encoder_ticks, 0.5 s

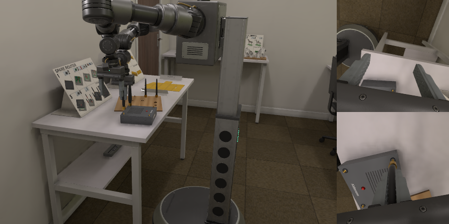R joints 85 -19 -108 76 -73 -1 87, 425 112 144, 0 0 -100, 99 16 0, 11. L joints 107 56 -120 136 -73 -4 77, 370 349 236, 0 0 -100, 100 0 0, 80. Torso joints 853. Base. Camera -197 1455 596, 25 -91 -34, -96 -28 2
3016,1835,818,2918,1217,2038,3034,11,3271,2684,684,3593,1221,2002,2921,80,853,0,0,2048

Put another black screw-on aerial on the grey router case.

3000,1832,806,2902,1229,2029,3023,0,3271,2684,684,3593,1221,2002,2921,80,853,0,0,2048
